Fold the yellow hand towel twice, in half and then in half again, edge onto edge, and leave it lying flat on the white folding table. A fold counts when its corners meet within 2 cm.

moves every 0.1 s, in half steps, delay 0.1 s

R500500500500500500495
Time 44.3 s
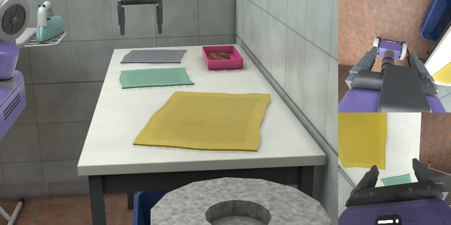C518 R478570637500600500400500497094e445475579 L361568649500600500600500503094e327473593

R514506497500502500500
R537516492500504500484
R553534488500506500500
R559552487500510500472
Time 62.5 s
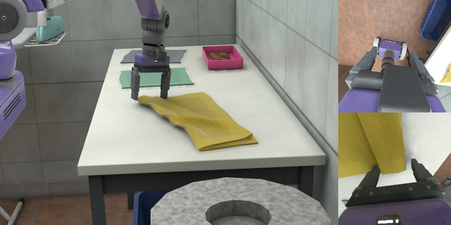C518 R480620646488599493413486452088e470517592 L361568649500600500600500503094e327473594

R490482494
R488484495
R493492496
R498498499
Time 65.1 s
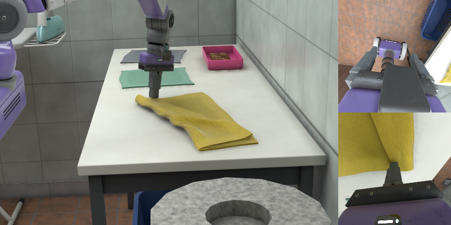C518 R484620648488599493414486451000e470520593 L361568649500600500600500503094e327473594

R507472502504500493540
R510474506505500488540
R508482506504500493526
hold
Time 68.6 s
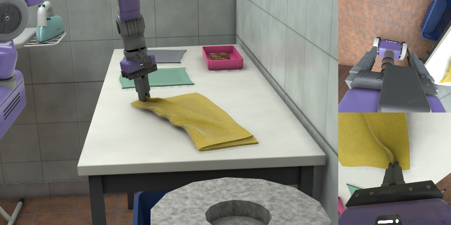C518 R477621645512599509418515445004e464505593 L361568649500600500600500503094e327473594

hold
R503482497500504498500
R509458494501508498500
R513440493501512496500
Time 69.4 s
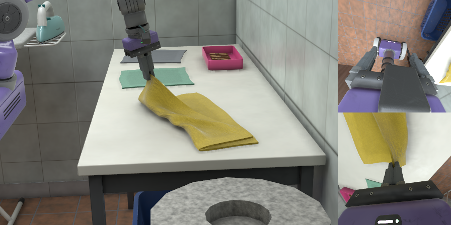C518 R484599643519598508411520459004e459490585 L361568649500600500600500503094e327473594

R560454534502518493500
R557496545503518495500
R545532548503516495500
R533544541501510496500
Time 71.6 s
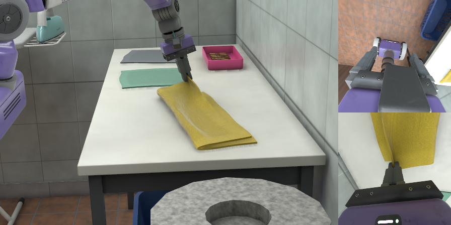C518 R512613664526596507407527476004e465522602 L361568649500600500600500503094e327473594

R502504501
hold
hold
hold
R500500500500500500516
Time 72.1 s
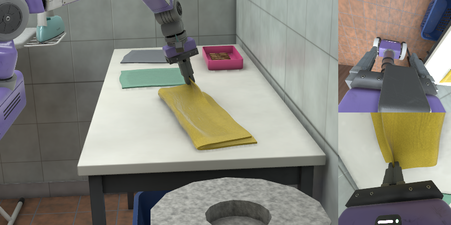C518 R512614664526596507407527476004e465523602 L361568649500600500600500503094e327473594

hold
hold
hold
R500500502500500500520
R507498502
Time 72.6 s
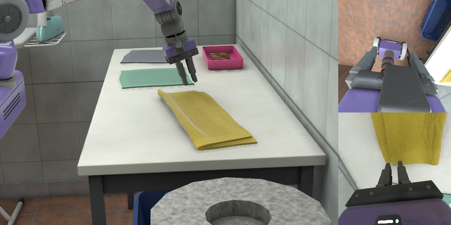C518 R512614664526596507407527476027e465523602 L361568649500600500600500503094e327473594

R511492501500500500520
R509478502
R506462499500498500500
R508454475500488500500e514458467
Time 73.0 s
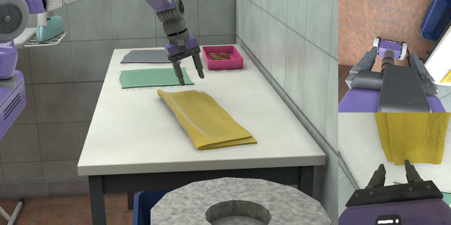C518 R514611665526596507407527476054e465522601 L361568649500600500600500503094e327473594

R513456447498478500497e524444442
R521464420498466500500
R525474405497456503500
R526486400495450503500
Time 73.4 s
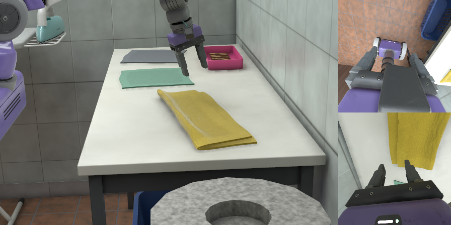C518 R518602651525596511414527457051e471509586 L361568649500600500600500503094e327473594

R525492405497448503495
R522494410497446503500
R521496412496446501500
R519500414496446501500
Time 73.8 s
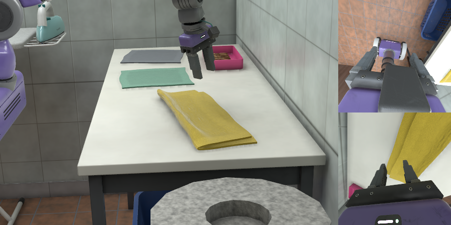C518 R523600630517597516437524426046e475503568 L361568649500600500600500503094e327473594

R520502416495446503495
R522502416495446503500
R521504414497446503500
R520506410496446501500
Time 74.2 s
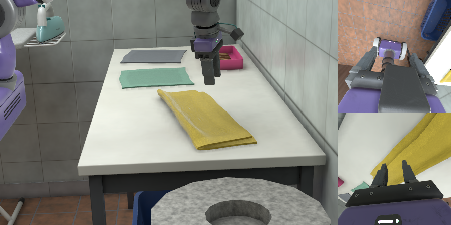C518 R528600612508598519472520406041e478505552 L361568649500600500600500503094e327473594

R522508408496446501500e510526433
R523510403497446503500
R525514396497446503500
R526520394496450501500
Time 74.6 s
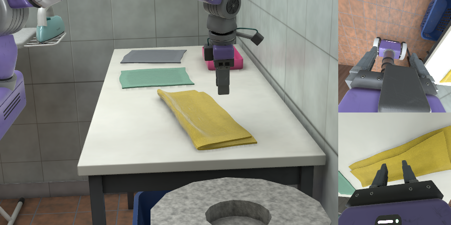C518 R532602590499598518511518402041e479511538 L361568649500600500600500503094e327473594

R527524396496458501500
R522526410498472500500e502552446
R518530425498486500500e500572436
R515534445e500568452
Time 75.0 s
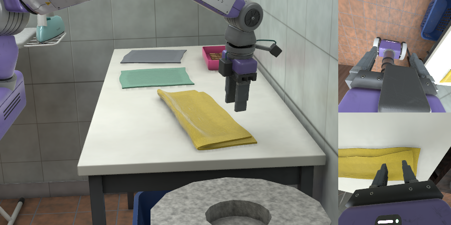C518 R538607569494599515537516408041e480523526 L361568649500600500600500503094e327473594

R510534466e499554471
R505522486e498534484
Re499510496
hold
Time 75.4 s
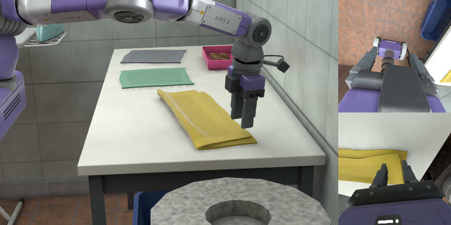C518 R540613563494599515537516409041e480531522 L361568649500600500600500503094e327473593

hold
hold
R500500500
R500502500500502500500
R500508502500504500500
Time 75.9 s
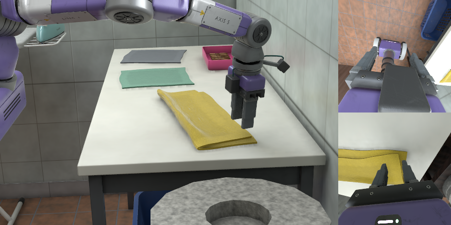C518 R540613563494599514537516409041e480531522 L361568649500600500600500503094e327473593

R499520504500506500500
R499536502500506500500
R499538502
R501526504
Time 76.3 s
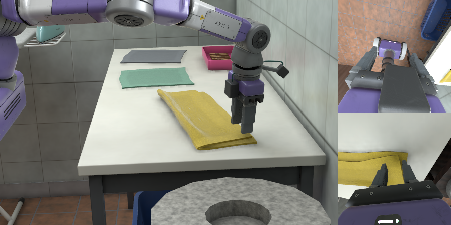C518 R539619563494599515534516407041e480534523 L361568649500600500600500503094e327473593

R499514504
R497506505
R498502507
R498500509
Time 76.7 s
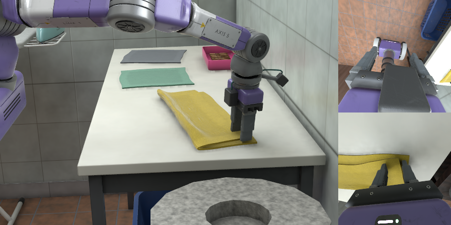C518 R539621564495599515534516407041e481535524 L361568649500600500600500503094e327473593

R497494511
R496488509
R496484509
R497484511
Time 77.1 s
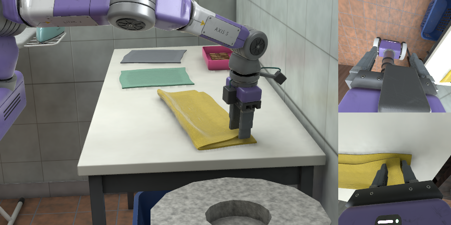C518 R538620566495599515534515407041e481533524 L361568649500600500600500503094e327473593

R495486514
R495490514
R498498507500500500481
R501508496
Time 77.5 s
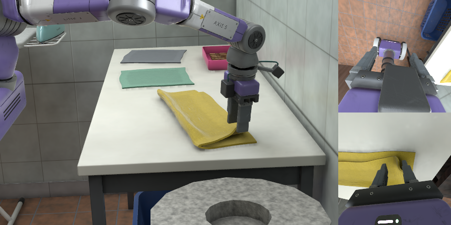C518 R537617569495599515534515407041e481532525 L361568649500600500600500503094e327473593

R503516489500500500475
R505518486
R504512491
R501504498
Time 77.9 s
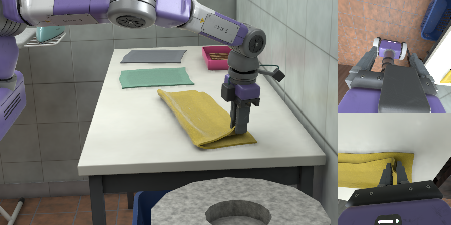C518 R538620567495599515534515407016e481534524 L361568649500600500600500503094e327473593

hold
R500500500500500500484
hold
hold
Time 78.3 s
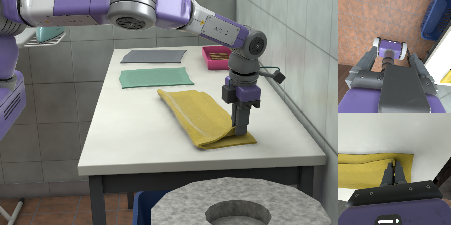C518 R538620567495599515534515407003e481534525 L361568649500600500600500503094e327473593

hold
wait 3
R503496489
R507492480500500500513
R506492484
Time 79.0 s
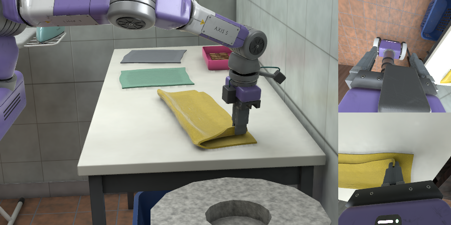C518 R539620565495599514534515407003e480534524 L361568649500600500600500503094e327473593

hold
hold
R500500500500500500516
R501494496
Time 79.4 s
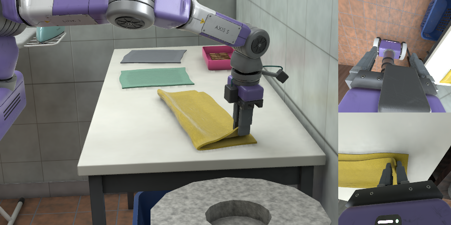C518 R539619564495599515534515407023e480534523 L361568649500600500600500503094e327473593

R502486493500500500518
R502472493
R500462498e496482493
R493462522500502498500e498478499
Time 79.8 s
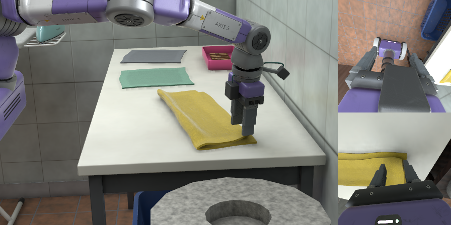C518 R540615563495599515534515407048e480530522 L361568649500600500600500503094e327473593

R488466551497502497500
R480472575495500495500
R475476589494502493503
R475482593494502491500
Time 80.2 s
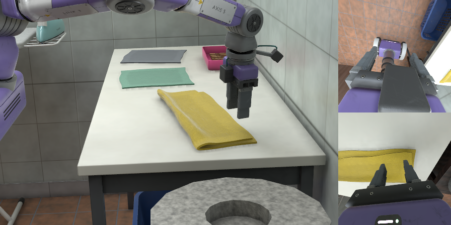C518 R536608575498599512533512406048e480523528 L361568649500600500600500503094e327473593

R475486595496502491505e509480549
R473490596494502491500e508486556
R473492596493502489500e506484563
R473494596493502487500e506488571
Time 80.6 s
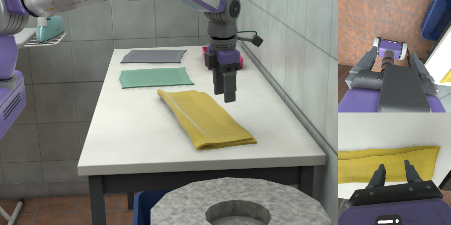C518 R531605596505600507532505406053e482519541 L361568649500600500600500503094e327473593

R473494596493502489503e505496575
R475496595491502490500e503504582
R475498595491504488500e499510585
R474502598493504489500
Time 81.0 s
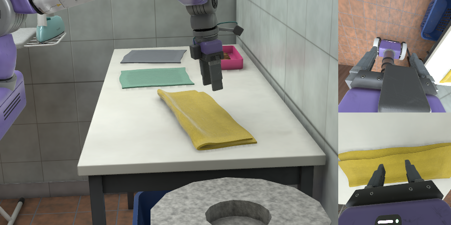C518 R525604618514599501531496405056e482519558 L361568649500600500600500503094e327473593

R474502598493502489500
R473506596493502489500
R473508596496502491500
R473512594496500493500
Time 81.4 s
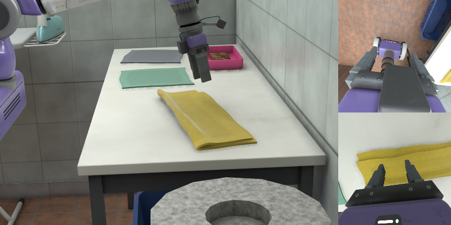C518 R519605639522597495528489405056e479524579 L361568649500600500600500503094e327473593

R474514591496500493500e467546589
R475520581
R478524568500500498500
R485528547
